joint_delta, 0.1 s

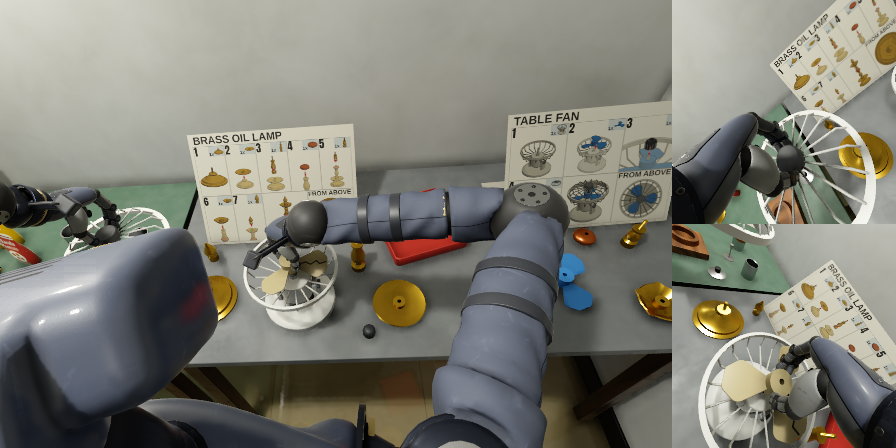R joints 92 26 -101 114 -123 56 -123, 475 34 173, 0 0 -100, 74 67 0, 33, tips 15 22 124, 24 70 125, 6 71 125, -10 41 58, -22 41 53. L joints 6 110 -4 126 83 -51 44, 450 370 287, 0 -1 -100, -100 0 0, 32, tips 15 -21 124, 24 -68 125, 7 -68 125, -10 -43 56, -22 -42 51. Torso joints 674. Camera 28 -159 820, 64 12 -76, 8 -99 -8

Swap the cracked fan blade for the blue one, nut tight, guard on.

R520503512506529510492485t501511498i499495499m500495498r500501499l500500500 L501500500500500500500485t506464488i497520493m499516494r500500501l500500500
